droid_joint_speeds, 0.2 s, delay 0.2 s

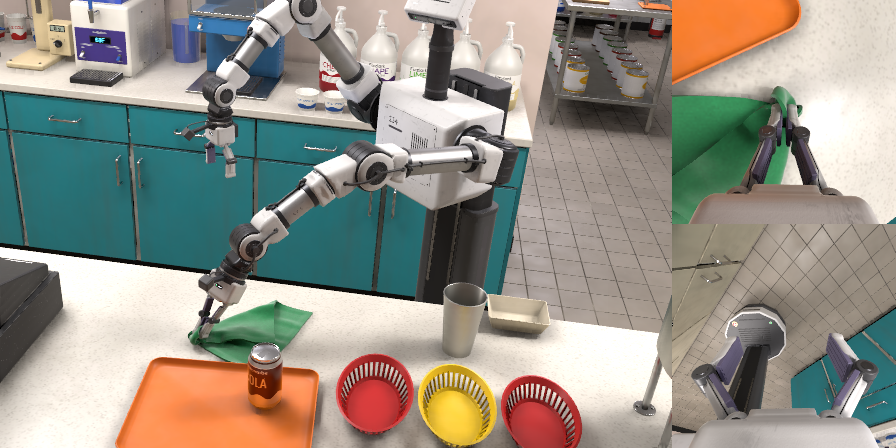R joints 146 5 102 -7 -44 2, 548 -282 1050, 0 0 -100, 0 -100 0, 96. L joints 102 -8 42 -6 -28 35, 841 162 909, 53 0 -85, 32 -93 20, 3. Torso joints 669. Camera 1460 1384 1904, -55 -69 -47, -80 60 6

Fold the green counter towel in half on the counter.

[0.01, 0.00, 0.01, 0.00, 0.01, 0.00, 0.00, 0.04, 0.00, 0.05, -0.01, 0.03, 0.02, 1.00, 0.000]
